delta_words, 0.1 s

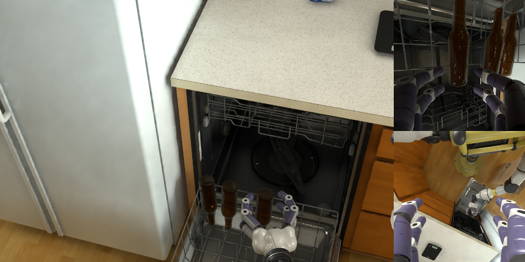R 478 939 790, 0 100 0, -97 0 -25, 202, tips 29 -117 235, 29 116 235, -29 116 235, -29 -116 235. L 155 1834 1244, -9 14 99, -100 -5 -9, 84, tips 29 55 234, 29 -55 234, -29 -58 235, -29 55 234. Camera 2261, -4 75 66, 100 5 0

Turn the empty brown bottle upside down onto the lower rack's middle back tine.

R right 0 tipaway 0 L right 2 up 37 near 34 tipaway 1 open 1t500500500i500500500m500502499r500500500
